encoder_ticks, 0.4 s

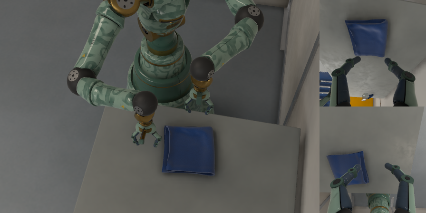R joints 56 59 -33 101 61 -109 155, 425 -329 172, 16 -14 -98, -65 -76 0, 39, tips 0 -25 96, 0 25 97. L joints 91 -6 -79 72 75 -89 -54, 425 -147 181, 16 -14 -98, 65 76 -1, 39, tips 0 25 96, 0 -25 97. Torso joints 326. Camera 1001 -619 1479, -43 26 -86, 55 83 -3
2685,2719,1670,3197,2746,812,3811,39,0,-25,96,0,25,97,3085,1983,1150,2871,2899,1032,1429,39,0,25,96,0,-25,97,326

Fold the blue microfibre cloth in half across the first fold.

done
